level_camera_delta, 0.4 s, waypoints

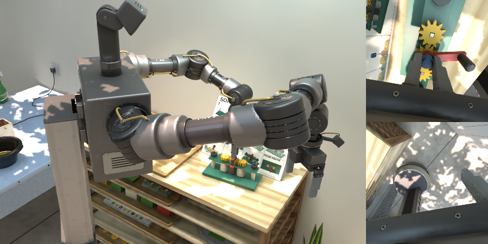R 354 656 869, 0 100 0, 30 0 -95, 110. L 245 902 1384, 0 100 0, -48 0 -88, 19. Base. Camera 1029, 1 47 88, 100 -2 0

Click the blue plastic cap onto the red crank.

R500500500 L499501500500500500519 B500500500
